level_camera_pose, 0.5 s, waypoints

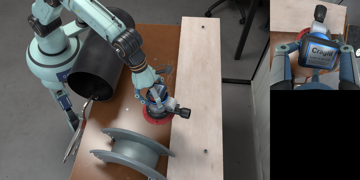R 11 836 562, 33 91 -26, -58 -2 -81, 59, tips 0 -40 147, 33 24 147, -25 18 148. Camera 1065, -6 81 59, 100 8 0
R503709390533591474442498419059t500500500i500500500m500500500

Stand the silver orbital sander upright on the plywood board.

R536721426536592481454500411044t500523493i492490498m511488495
